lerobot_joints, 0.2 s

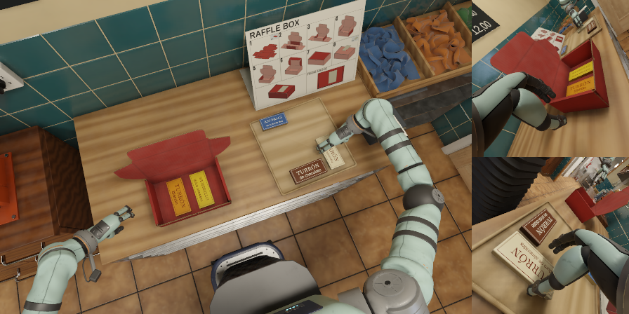R joints 36 59 -26 64 137 -109 -60, 459 -404 46, -1 0 -100, -6 100 0, 71, tips 13 -3 104, 17 81 105, 3 81 106. L joints 12 82 -16 112 127 -49 -32, 422 306 152, 15 -22 -97, -54 80 -26, 35, tips 12 -16 104, 18 -63 105, 3 -64 105. Torso joints 309. Base. Camera 251 31 1010, 28 -10 -95, -33 -94 1
{"right_j1.pos": 36.3, "right_j2.pos": 59.1, "right_j3.pos": -26.3, "right_j4.pos": 63.7, "right_j5.pos": 137.4, "right_j6.pos": -108.7, "right_j7.pos": -60.1, "right_grip.pos": 89, "right_thumb_x.pos": 12.6, "right_thumb_y.pos": -3.0, "right_thumb_z.pos": 104.4, "right_index_x.pos": 17.5, "right_index_y.pos": 81.2, "right_index_z.pos": 105.4, "right_middle_x.pos": 3.1, "right_middle_y.pos": 80.7, "right_middle_z.pos": 105.5, "left_j1.pos": 12.3, "left_j2.pos": 82.0, "left_j3.pos": -15.9, "left_j4.pos": 111.8, "left_j5.pos": 126.6, "left_j6.pos": -49.5, "left_j7.pos": -31.7, "left_grip.pos": 43, "left_thumb_x.pos": 12.4, "left_thumb_y.pos": -15.5, "left_thumb_z.pos": 104.5, "left_index_x.pos": 17.8, "left_index_y.pos": -62.8, "left_index_z.pos": 105.4, "left_middle_x.pos": 3.3, "left_middle_y.pos": -63.5, "left_middle_z.pos": 105.2, "t1.pos": 309.4, "forward.pos": 0.0, "left.pos": 0.0, "turn_left.pos": 0.0}

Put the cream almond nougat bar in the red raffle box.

{"right_j1.pos": 35.6, "right_j2.pos": 56.9, "right_j3.pos": -26.1, "right_j4.pos": 61.1, "right_j5.pos": 134.7, "right_j6.pos": -107.3, "right_j7.pos": -63.1, "right_grip.pos": 89, "right_thumb_x.pos": 12.5, "right_thumb_y.pos": -3.5, "right_thumb_z.pos": 104.4, "right_index_x.pos": 17.5, "right_index_y.pos": 80.5, "right_index_z.pos": 105.3, "right_middle_x.pos": 3.1, "right_middle_y.pos": 81.0, "right_middle_z.pos": 105.4, "left_j1.pos": 12.2, "left_j2.pos": 82.0, "left_j3.pos": -15.8, "left_j4.pos": 111.9, "left_j5.pos": 126.6, "left_j6.pos": -49.4, "left_j7.pos": -31.7, "left_grip.pos": 43, "left_thumb_x.pos": 12.3, "left_thumb_y.pos": -15.7, "left_thumb_z.pos": 104.5, "left_index_x.pos": 17.8, "left_index_y.pos": -62.9, "left_index_z.pos": 105.4, "left_middle_x.pos": 3.4, "left_middle_y.pos": -63.9, "left_middle_z.pos": 104.9, "t1.pos": 309.4, "forward.pos": -0.1, "left.pos": 0.0, "turn_left.pos": 0.0}
